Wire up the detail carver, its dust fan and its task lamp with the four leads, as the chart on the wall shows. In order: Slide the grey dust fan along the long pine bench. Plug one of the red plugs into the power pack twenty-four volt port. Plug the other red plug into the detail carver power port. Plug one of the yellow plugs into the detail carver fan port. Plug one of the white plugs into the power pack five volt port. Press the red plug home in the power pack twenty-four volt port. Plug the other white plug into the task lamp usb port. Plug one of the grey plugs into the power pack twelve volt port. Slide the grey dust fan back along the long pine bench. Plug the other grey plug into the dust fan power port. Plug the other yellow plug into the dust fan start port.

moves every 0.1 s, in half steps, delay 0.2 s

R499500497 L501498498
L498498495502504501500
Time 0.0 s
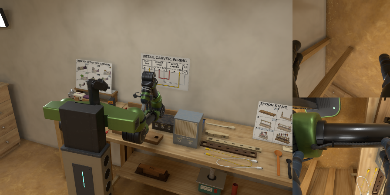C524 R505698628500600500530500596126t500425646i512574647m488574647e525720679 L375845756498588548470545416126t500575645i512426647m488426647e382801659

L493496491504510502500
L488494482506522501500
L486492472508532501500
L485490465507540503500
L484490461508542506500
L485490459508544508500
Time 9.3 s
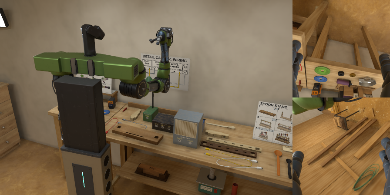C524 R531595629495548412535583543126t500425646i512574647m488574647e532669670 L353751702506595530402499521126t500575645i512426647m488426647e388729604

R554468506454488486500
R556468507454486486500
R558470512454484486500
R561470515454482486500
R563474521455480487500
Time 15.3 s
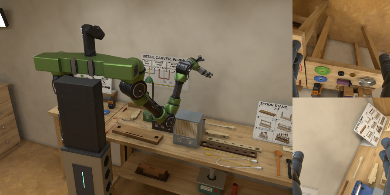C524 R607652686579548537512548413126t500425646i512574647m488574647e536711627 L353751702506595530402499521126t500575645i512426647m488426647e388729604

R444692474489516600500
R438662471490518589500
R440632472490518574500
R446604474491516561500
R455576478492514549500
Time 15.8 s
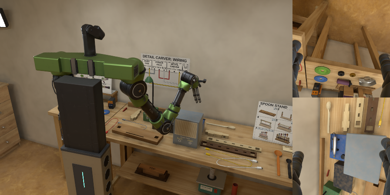C524 R596692681533590528473537411126t500425646i512574647m488574647e530717621 L353751702506595530402499521126t500575645i512426647m488426647e388729604

R466552483494510534500
R479528489498506521500
R488514493
hold
R497500497499500502500
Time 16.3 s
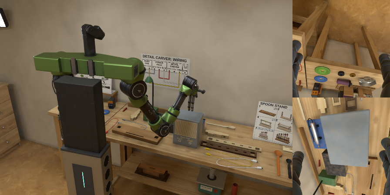C524 R590703678512597523459526412126t500425646i512574647m488574647e528719619 L353751702506595530402499521126t500575645i512426647m488426647e388729604

R498498499
hold
hold
Rt500497498i500504498m500504498
Rt500488494i500512494m500512494
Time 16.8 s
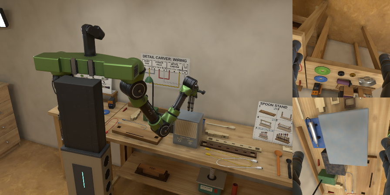C524 R590703678511597523459525412126t500425646i512574647m488574647e528719619 L353751702506595530402499521126t500575645i512426647m488426647e388729604

Rt500479487i500521487m500521487
Rt500477484i500523485m500523485
Rt500483487i500518487m500518487
hold
Rt500497497i500504497m500504497
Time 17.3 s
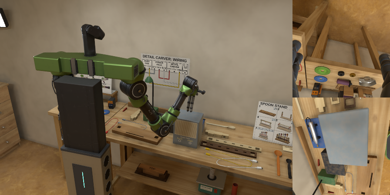C524 R590703678511597523459525412126t500400630i512599632m488599632e528719619 L353751702506595530402499521126t500575645i512426647m488426647e388729604

hold
hold
R495506502497500501500
R491516511495500502500
R487532520489498504500
R485546530484498506500
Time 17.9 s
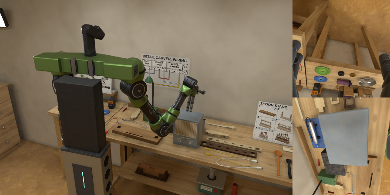C524 R589704679511597522459524412126t500398628i512603629m488603629e528719619 L353751702506595530402499521126t500575645i512426647m488426647e388729604

R484556532482498507500
R482562531482498507500
R483564525482498507500
R485566520481496509500
R489566515482496507500
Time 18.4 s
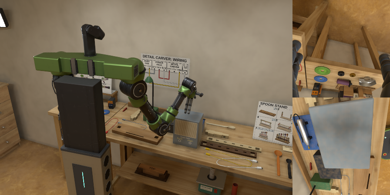C524 R587715685505599510459511409126t500398628i512603629m488603629e525719622 L353751703506595530402499521126t500575645i512426647m488426647e388729604

R493568510483498508500
R495570507487498505500
R497570503
R498562499
R497548497
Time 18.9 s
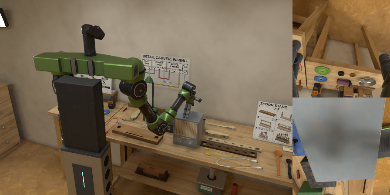C524 R585728687500600500461500408126t500398628i512603629m488603629e524719623 L353751702506595530402499521126t500575645i512426647m488426647e388729604

R497532497
hold
hold
hold
hold
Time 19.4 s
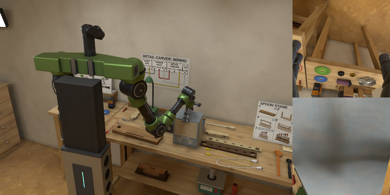C524 R585736687500600499461499408126t500398628i512603629m488603629e521721621 L353751702506595530402499521126t500575645i512426647m488426647e388729604

hold
hold
hold
R500498500
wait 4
R498500499t500506504i500494504m500494504
R498502499t500510507i500489506m500489506
Rt500513509i500488507m500488507
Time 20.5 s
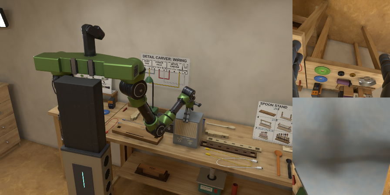C524 R586737688500600499461499408126t500398628i512603629m488603629e521721621 L353751702506595530402499521126t500575645i512426647m488426647e388729604

Rt500512508i500489507m500489507
Rt500512508i500489508m500489508
Rt500501501i500488508m500488508
Ri500497502m500497502
Rt500506503i500497501m500497501
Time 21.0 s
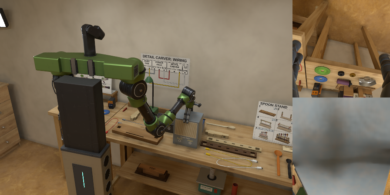C524 R586737688500600499461499408126t500413638i512587639m488587639e521721621 L353751702506595530402499521126t500575645i512426647m488426647e388729604

Rt500508504i500499500
Rt500510506i500496502m500496502
hold
Rt500507504m500495503
hold
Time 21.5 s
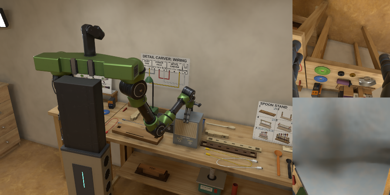C524 R586737688500600499461500408126t500413638i512586639m488586639e521721621 L353751702506595530402499521126t500575645i512426647m488426647e388729604

hold
R499498497
R497496497
R497492497
R497488497
R498484495
R495484491
R493486486t500508504i500495502m500495502
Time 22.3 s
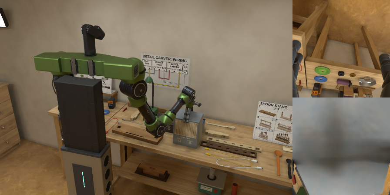C524 R585736688500600499461499408126t500414639i512585640m488585640e521721621 L353751703506595530402499521126t500575645i512426647m488426647e388729604

R491488481t500509504
R489492476t500510505
R487496470t500509505i500496502m500496502
R490498474
Rt500510505
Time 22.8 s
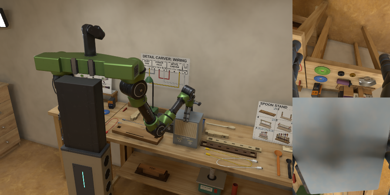C524 R585733686501600499461500408126t500413638i512580642m488580643e520722620 L353751703506595530402499521126t500575645i512426647m488426647e388729604

R495502487
hold
hold
R501504498
R502506505
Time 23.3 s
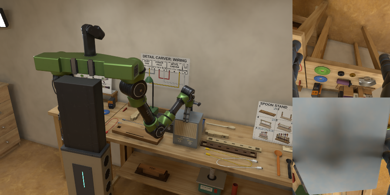C524 R584733684501600500461500408126t500411637i512577644m488577644e520722619 L353751703506595530402499521126t500575645i512426647m488426647e388729604

R504508511
R505510513t500511506
R505510513
R504508511t500508504
Rt500501501i500498501m500498501
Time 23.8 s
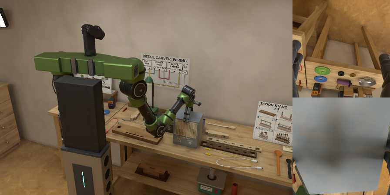C524 R585734687500600499461499408126t500413638i512579643m488579643e521721621 L353751703506595530402499521126t500575645i512426647m488426647e388729604

Rt500497498i500498500m500498500
Rt500496497i500500499m500500499
Rt500496497i500501499m500501499
Rt500495496i500502498m500502498
Rt500491494i500513493m500513492
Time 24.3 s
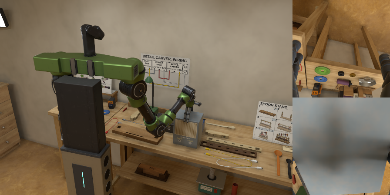C524 R585735687500600499461499408126t500410636i512582641m488582641e521721622 L353751702506595530402499521126t500575645i512426647m488426647e388730604

Rt500494496i500515491m500515491
R498498499t500497498i500511493m500511493
Ri500503498m500503498
Rt500501500
hold
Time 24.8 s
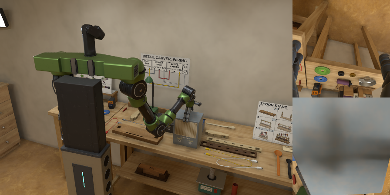C524 R586735688500600499461499408126t500403631i512596633m488596632e521721622 L353751702506595530402499521126t500575645i512426647m488426647e388729604

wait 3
R499488497
R499476497
R499458497
R500446496
R498438495
R499438497
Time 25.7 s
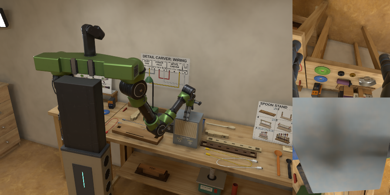C524 R586731688500600499461499408126t500404631i512596633m488596632e523720623 L353751702506595530402499521126t500575645i512426647m488426647e388729604

R498444499
R496456498
R497470497
hold
hold
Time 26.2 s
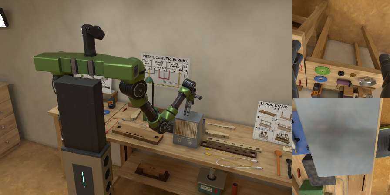C524 R586721688500600499461499408126t500404631i512596633m488596632e526717626 L353751702506595530402499521126t500575645i512426647m488426647e388729604

hold
R498498499
hold
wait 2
B502494500
B505484500
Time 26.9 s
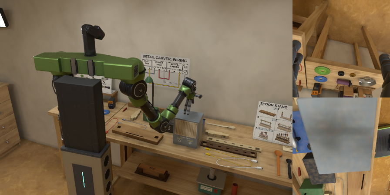C524 R586720687500600499461499408126t500404631i512596633m488596632e527717626 L353751702506595530402499521126t500575645i512426647m488426647e388729604

B508473500
B511463500
B513454499
B515446499
B517442499
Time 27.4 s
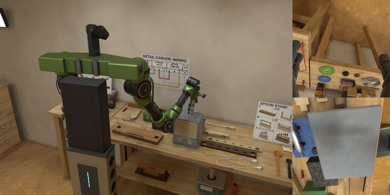C524 R595719688501600499461499408126t500404631i512596633m488596632e537717626 L363751702506595530402500521126t500575645i512426647m488426647e398729604

B518439500
B518439500
B518440500
B517444499
B515449499
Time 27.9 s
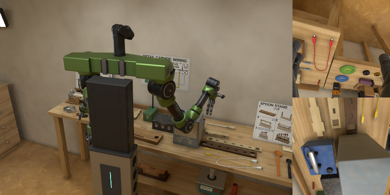C524 R632720686500600499461499408126t500404631i512596633m488596632e576717625 L400751702506595530402499521126t500575645i512426647m488426647e437729603

B512457499
B510466500
B507476500
B503488500
hold
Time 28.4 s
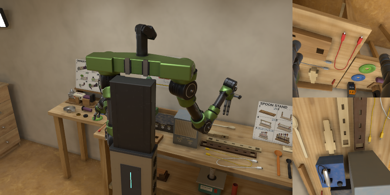C524 R657720686500600499461499408126t500404631i512596633m488596632e598717625 L425750701506595530402499521126t500575645i512426647m488426647e459729603

hold
hold
hold
hold
hold
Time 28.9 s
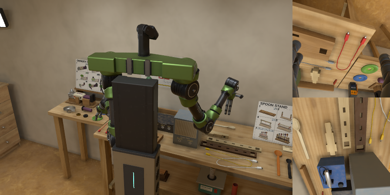C524 R657719685501600499461499408126t500404631i512596633m488596632e599717624 L425751701506595530402500521126t500575645i512426647m488426647e460729602

hold
hold
hold
hold
hold
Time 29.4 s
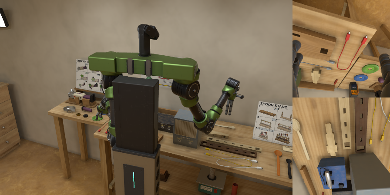C524 R658720685500600499460499408126t500404631i512596633m488596632e599717624 L426751701506595530402499522126t500575645i512426647m488426647e460729602

hold
hold
Rt500503503i500496503m500496503
Rt500510508i500489508m500489508
Rt500517512i500482512m500482512
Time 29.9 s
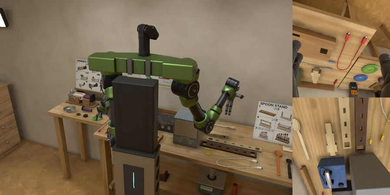C524 R658720685500600499460499408126t500404631i512596633m488596633e599717625 L426751701506595530402499522126t500575645i512426647m488426647e460729603

Rt500517511i500482511m500482511
Rt500512507
Rt500506503
hold
hold
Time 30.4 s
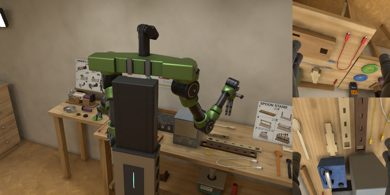C524 R658720685500600499460499408126t500423645i512576646m488576646e599717625 L426751701506595530402499522126t500575645i512426647m488426647e460729603

R496504494501500503500t500501500i500499500m500498500 L510500502499500497500t500499500i500501500m500501500
R492510488503500508500t500506502i500495502m500495502 L524500506496502494500t500494503i500505502m500505502
R489518480503498512500t500503500i500497500m500497500 L544500510493504491500t500497500i500503500m500503500
R487524475506498516500t500507502i500494502m500494502 L557500514492506488500t500494502i500505502m500505502
R483530473507498518500t500500499i500500499m500499499 L568500514490506487500t500485504i500511503m500511503
R481532472509498519500t500502500i500499500m500498500 L572500514490506487500t500498499i500503499m500503499
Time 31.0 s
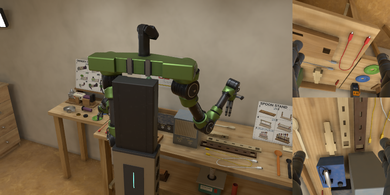C524 R657722684496600500461499408124t500429647i512570648m488570647e599718622 L430751703509596528403503523124t500571647i512430647m488430647e458730605

R480532472508498521500t500512503i500491502m500491502 L572502514489506484500i500499498m500499498
R478534471506498520500t500503499i500498499m500497499 L572504516489506484500t500505496i500498497m500498497
R478532471506498520500i500499498m500498499 L570504515489506484500t500500498i500502499m500502499
R478534471506496520500t500497497i500501498m500500498 L571502513489508484500t500497499i500504499m500504499
R479532473508496521500t500502499i500498499m500498499 L571502511489508484500t500495500i500505500m500505500
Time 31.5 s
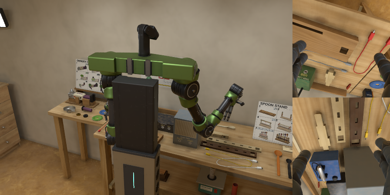C524 R653728679482598505462498407110t500437647i512565648m488563648e597721616 L445751705519596520404513526115t500567646i512434647m488434647e455731611

R478530475508498521500t500504500i500496500m500496500 L572504509489508484500t500495500i500505500m500505500
R476530479508498521500t500504500i500495500 L570504509489506484500t500495500i500505500m500505500
R476530479506498520500t500504501i500497501m500497501 L570506509489506484500t500493501i500505501m500505501
R477530482506498520500t500514501i500490501m500489501 L569506508489506484500t500483501i500513501m500513501
R477530482506498520500t500504500i500496500m500496500 L569506508489506484500t500495500i500505500m500505500
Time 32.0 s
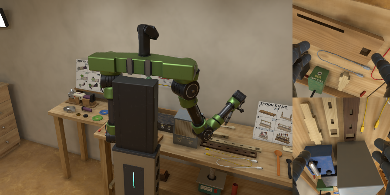C524 R649735674469594510464498407105t500439646i512561647m488560647e594723611 L460752708529595512408525529101t500560645i512442647m488442647e454732618

R479530484508498521500t500501499m500498499 L569508506489506484500t500501499i500499499m500499499
R477530483508498521500t500502500i500499500m500499500 L569508506489506484500t500495500i500504500m500504500
R476530485508498521500t500514500i500490500m500490500 L568510503489506484500t500498500i500502500m500502500
R477530483506498520500t500503500i500497500m500496500 L567510505489506484500t500493500i500506500m500506500
R478530486506496520500t500499499i500497499 L567510505489506484500t500499500i500502500m500502500
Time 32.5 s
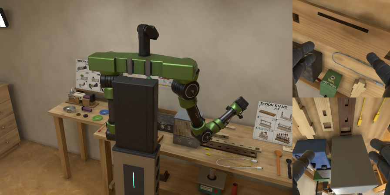C524 R644741671455588514466498406090t500447646i512555647m488554647e592725608 L475754709539592503412536530083t500550646i512450647m488450647e454732624

R477530488506496520500t500501499i500499499m500499499 L569512506489506484500t500494500i500505500m500505500
R477530488506498520500t500500499 L570510504489506484500t500484498i500512499m500512499
R476530490508498521500t500505500i500497500m500497500 L569510502489506484500t500496500i500504500m500504500
R475530491509498519500t500513499i500489500m500490500 L570510500489506484500t500499500i500503500m500503500
R475528493509498519500t500503499i500495499m500496499 L568510499489506484500i500501500m500501500
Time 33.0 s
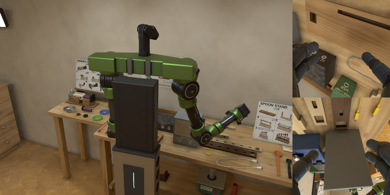C524 R640748669443580517468498405080t500452645i512549646m488548646e590726605 L489757710548588495417547531061t500538645i512459647m488459647e456732630

R475528493506498520500t500504500i500496500m500495500 L568512499489508484500i500502500m500502500
R474528495506498520500t500498497i500499497m500499497 L565512500489506484500t500498500i500504500m500504500
R475528498506498520500t500502499i500497500m500498500 L564516497489506484500t500496500i500503500m500503500
R477528499508498521500t500500496i500498496m500499496 L564516497491506485500t500489498i500508499m500508499
R476528500508498521500t500503500i500497500m500498500 L563516495491506485500t500498500i500502500m500502500
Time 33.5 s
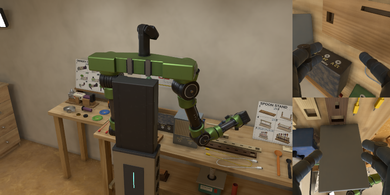C524 R635754668432570521470499405065t500459643i512541645m488540645e589726604 L504759710556582486424557530060t500539646i512462647m488462647e459731635

R476528500507498518500t500511498i500491499m500492499 L564514493489506484500t500490498i500509499m500509499
R475528502506498516500t500501497i500500498m500500498 L564516493489506484500t500500501i500503500m500503500
R475528502504498511500t500505498i500496499m500496499 L564516493489506484500t500495500i500504500m500504500
R473528506t500495497i500503496m500503496 L562516492489506484500t500487497i500510498m500510498
R473528506t500500499i500501499m500500499 L563514490489506484500t500497500i500504500m500504500
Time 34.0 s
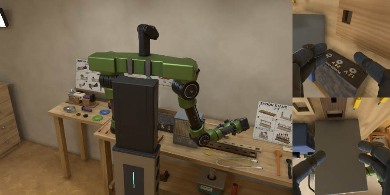C524 R631760668423559523471500404054t500465640i512536643m488536643e589727604 L518762709563574477431567529044t500530645i512469646m488469646e461731639

R473526508t500508497i500494498m500494498 L562514488491504485500t500497500i500503500m500503500
R473526508t500500497i500500498m500500498 L562516488493502486500t500494499i500505500m500505500
R471526507t500503499i500497499m500497499 L563518486495502487500t500500501i500500501m500500501
R470526509t500496496i500503496m500503496 L565522487496500485500t500494499i500505499m500505499
R467524510t500499500i500501500m500501500 L565526485496500485500t500502502i500501501m500501501
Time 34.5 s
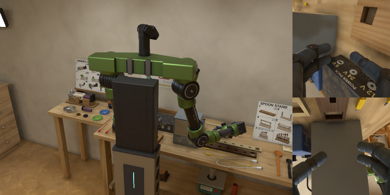C524 R626765670422558523472500404049t500467637i512534640m488534640e585728603 L531766706569566470439575526026t500520644i512477646m488477646e464730642

R467522510t500506497i500496499m500496499 L563528486495500487500t500497500i500503500m500503500
R465524511t500499500i500501500m500501500 L563530486495500487500t500489496i500509498m500509498
R467524512t500504498i500497498m500497498 L561530485495500487500t500498500i500504500m500504500
R466524514t500496497i500502496m500502496 L562532483495500487500t500502501i500499500m500499500
R466522514t500499499i500501500m500501500 L560530482495500487500t500498500i500502500m500502500
